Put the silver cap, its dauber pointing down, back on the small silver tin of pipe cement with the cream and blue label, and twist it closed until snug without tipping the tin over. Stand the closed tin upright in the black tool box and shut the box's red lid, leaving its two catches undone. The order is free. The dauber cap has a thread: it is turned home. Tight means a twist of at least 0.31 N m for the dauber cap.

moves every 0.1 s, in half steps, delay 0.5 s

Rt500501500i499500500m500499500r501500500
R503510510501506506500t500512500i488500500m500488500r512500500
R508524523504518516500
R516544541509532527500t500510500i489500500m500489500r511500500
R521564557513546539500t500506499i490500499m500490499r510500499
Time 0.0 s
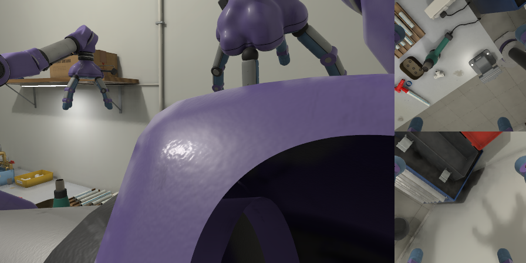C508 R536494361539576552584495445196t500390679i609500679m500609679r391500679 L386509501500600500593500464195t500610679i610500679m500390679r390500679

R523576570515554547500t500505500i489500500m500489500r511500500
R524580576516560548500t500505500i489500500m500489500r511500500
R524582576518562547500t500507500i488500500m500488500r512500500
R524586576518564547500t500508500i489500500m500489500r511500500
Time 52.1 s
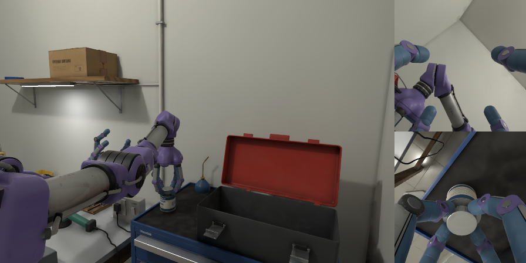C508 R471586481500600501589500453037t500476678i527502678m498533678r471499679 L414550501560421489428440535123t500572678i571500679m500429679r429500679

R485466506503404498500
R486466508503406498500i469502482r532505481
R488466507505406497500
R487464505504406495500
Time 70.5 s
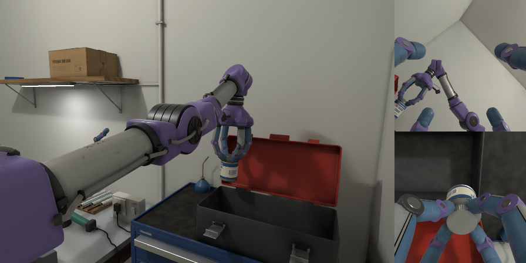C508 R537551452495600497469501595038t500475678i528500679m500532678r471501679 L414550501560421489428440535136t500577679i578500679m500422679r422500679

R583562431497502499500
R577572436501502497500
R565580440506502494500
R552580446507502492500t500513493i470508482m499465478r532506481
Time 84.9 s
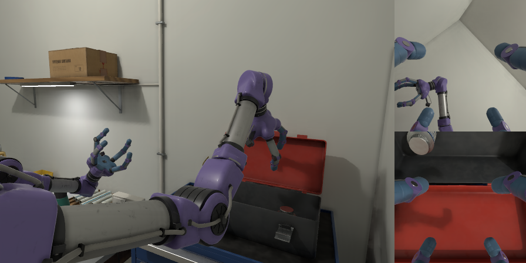C508 R561544459527584547467462586125t500427679i572500679m500572679r428500679 L414550501560421489428440535136t500577679i578500679m500422679r422500679

R537526566517502493500
R534526561519502489500
R530524550518502487500
R524516535513502490500
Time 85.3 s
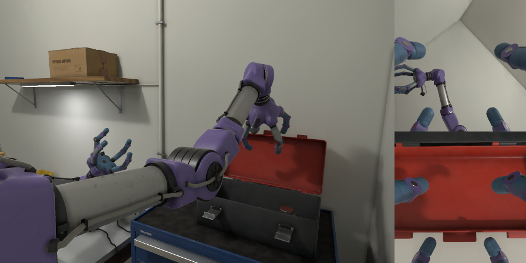C508 R569536476531578554466456583125t500427679i572500679m499572679r428500679 L414550501560421489428440535136t500577679i578500679m500422679r422500679

R514510520508500493500
R508504509
R503502505503500498500
R501500502
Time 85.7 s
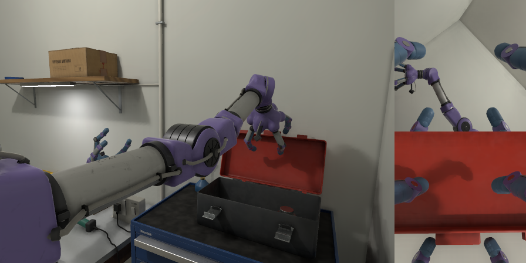C508 R576540488536570562464449578125t500427679i572500679m499572679r428500679 L414550501560421489428440535136t500577679i578500679m500422679r422500679

hold
hold
hold
hold
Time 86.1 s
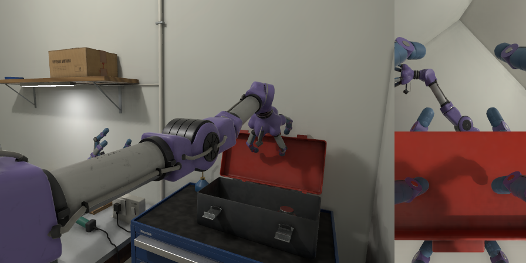C508 R578541491537567564463447577125t500427679i572500679m499572679r428500679 L414550501560421489428440535136t500577679i578500679m500422679r422500679

R498518497497500502500
R494532490491498505500
R487526477486498508500
R482506469484498509500
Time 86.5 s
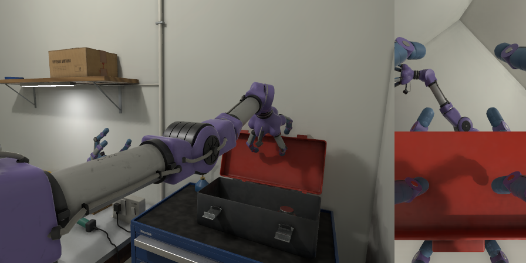C508 R578541491538567564463447576125t500427679i572500679m500572679r428500679 L414550501560421489428440535136t500577679i578500679m500422679r422500679

R484496472488498507500m501500500
R490496478492500507500
R493498483m503498500r503497500
R493496483m503498500r504497500
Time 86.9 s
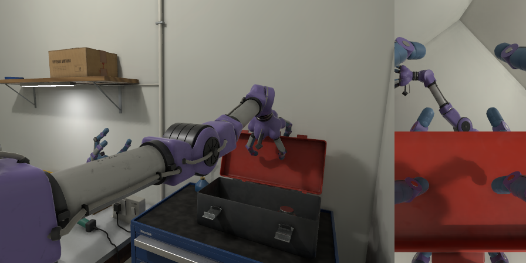C508 R577546489535571561464450579125t500427679i572500679m499572679r427501679 L414550501560421489428440535136t500577679i578500679m500422679r422500679

R492498482498500501500r504496499
R492496482m503497499
R490496483
R489496481m501498500r503497500
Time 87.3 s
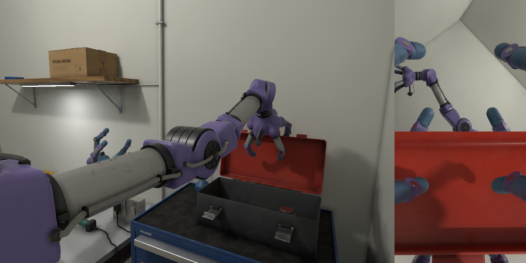C508 R574545484532576557466453581127t500427679i572500679m499574679r426502679 L414550501560421489428440535136t500577679i578500679m500422679r422500679

R488496479498500501500
R487496477
R486494476m499500500
R483494470m499501500r501500501
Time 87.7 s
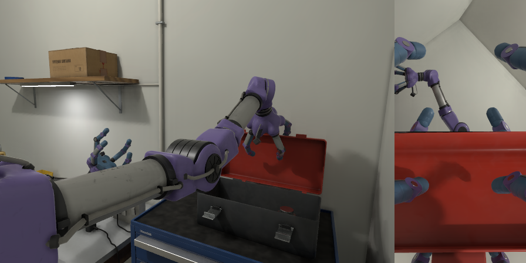C508 R572543480532576556466454582125t500427679i572500679m501572678r428500678 L414550501560421489428440535136t500577679i578500679m500422679r422500679

R475496456
R469496444500500500500m499501500
R466500439r501500500
R466504439
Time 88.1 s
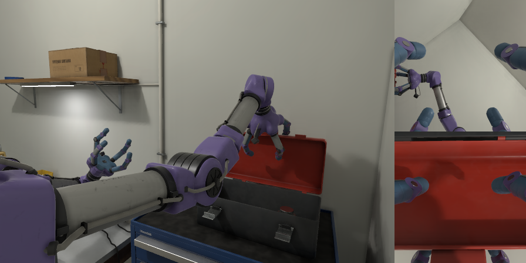C508 R569542475532577556466454582125t500427679i572500679m501571679r429498678 L414550501560421489428440535136t500577679i578500679m500422679r422500679

R467492441r500501500
R469482444498498501500r499501500
R472500449
R474532453
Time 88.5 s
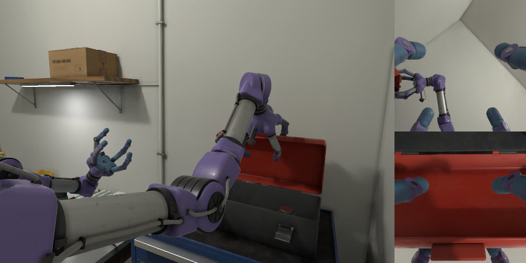C508 R563541464532576556465454582125t500427679i572500679m500572679r429499679 L414550501560421489428440535136t500577679i578500679m500422679r422500679

R479552459
R481558462
R482562469t500501500
R484564472
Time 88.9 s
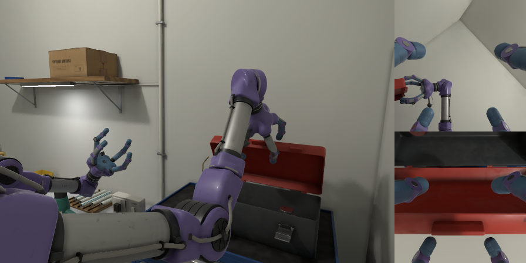C508 R556540452532576557465454582125t500427679i572500679m500572679r429500679 L414550501560421489428440535136t500577679i578500679m500422679r422500679

R486566476t500502500
R489568481
R491570484
R489564481t500502501
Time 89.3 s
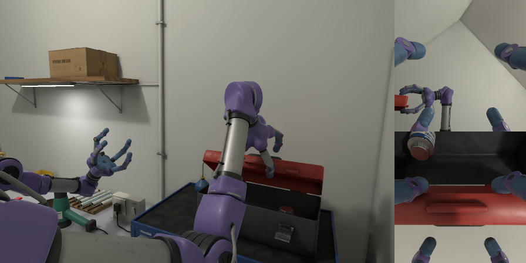C508 R552552444532576556465454582126t500427679i573500679m500572679r428500679 L414550501560421489428440535136t500577679i578500679m500422679r422500679

R481536467t500503501
R475504452
R471480445t500502500
R471468448t500499499
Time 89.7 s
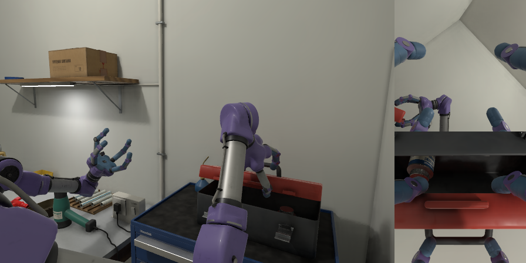C508 R549568439532576556465454582126t500427679i573500679m500572679r428500679 L414550501560421489428440535136t500577679i578500679m500422679r422500679

R474454455
R479446463
R486452476
R493462483
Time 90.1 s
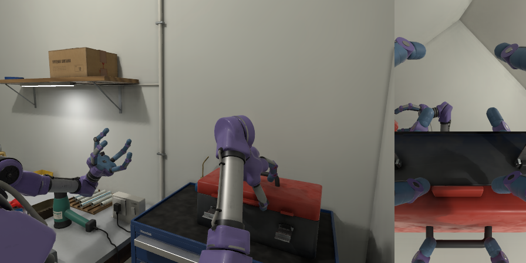C508 R543569429532576557465454582123t500429679i573500679m500572679r428500679 L414550501560421489428440535136t500577679i578500679m500422679r422500679

R496478493
hold
hold
hold
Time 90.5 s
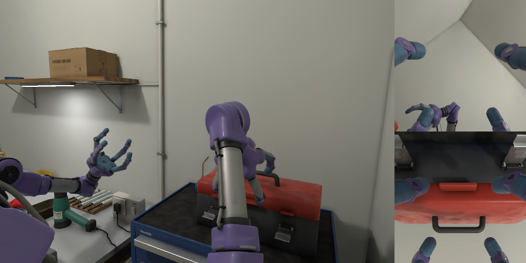C508 R539559422532576557465454582125t500428679i573500679m500572679r428500679 L414550501560421489428440535136t500577679i578500679m500422679r422500679

hold
R500500500
hold
hold
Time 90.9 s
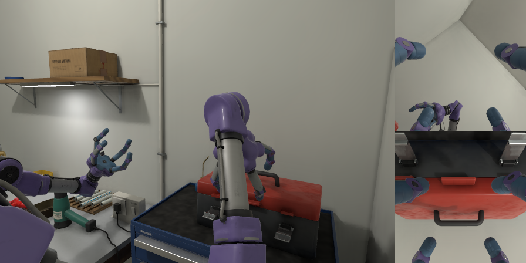C508 R539557422532576556465454582125t500428679i573500679m500572679r428500679 L414550501560421489428440535136t500577679i578500679m500422679r422500679

hold
hold
hold
hold
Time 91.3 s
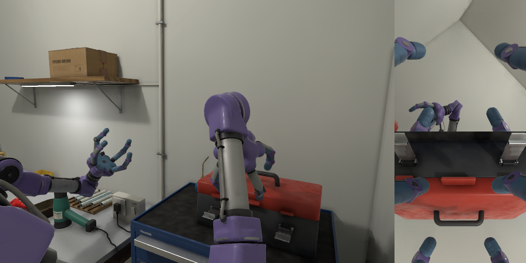C508 R539557421532576556465454582125t500428679i573500679m500572679r428500679 L414550501560421489428440535136t500577679i578500679m500422679r422500679

hold
hold
hold
hold
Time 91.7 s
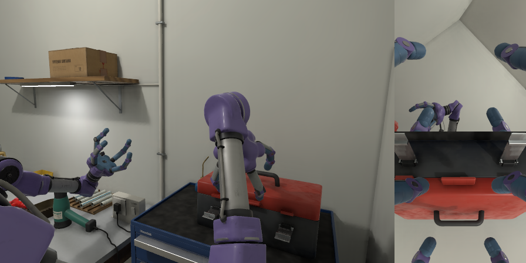C508 R539557421532576556465454582125t500428679i573500679m500572679r428500679 L414550501560421489428440535136t500577679i578500679m500422679r422500679

hold
hold
hold
hold
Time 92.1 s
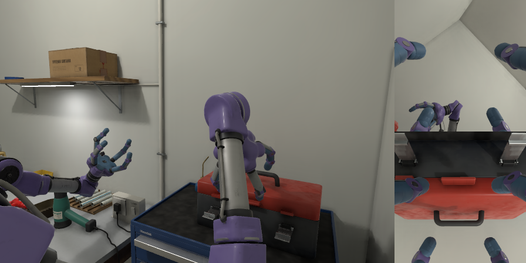C508 R539557421532576556465454582125t500428679i573500679m500572679r428500679 L414550501560421489428440535136t500577679i578500679m500422679r422500679

hold
hold
hold
hold
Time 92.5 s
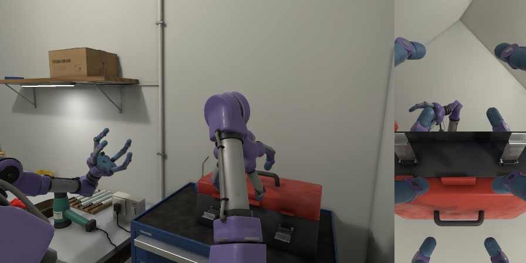C508 R539557421532576556465454582125t500428679i573500679m500572679r428500679 L414550501560421489428440535136t500577679i578500679m500422679r422500679

done
